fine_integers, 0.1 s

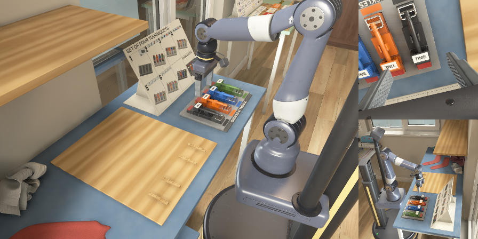R 373 -90 147, 0 0 -100, 15 99 0, 85. Base. Camera 138 769 698, 28 -73 -63, -93 -37 0
37305,-8951,14661,-2403,-31302,45,8455,0,0,0

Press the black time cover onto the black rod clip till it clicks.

36577,-8809,16805,-2410,-31269,21,8455,-3,-10,-3
